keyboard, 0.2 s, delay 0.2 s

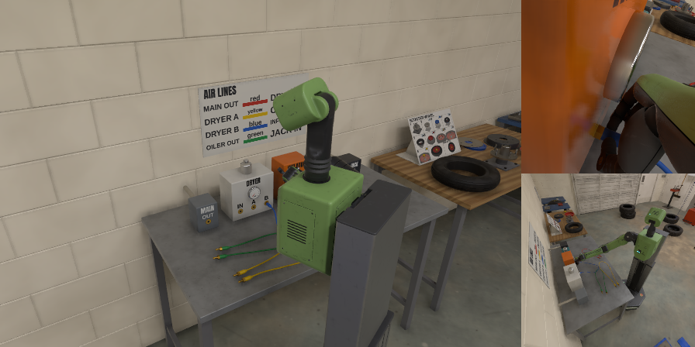R 180 950 1625, -18 94 27, 83 0 56, 2, tips 16 34 106, 18 57 108, 7 45 63, -10 44 55. Base. Camera 986, 0 45 89, 100 0 0

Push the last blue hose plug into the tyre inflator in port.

> x2 thumb -2 -15 8 index -3 15 9
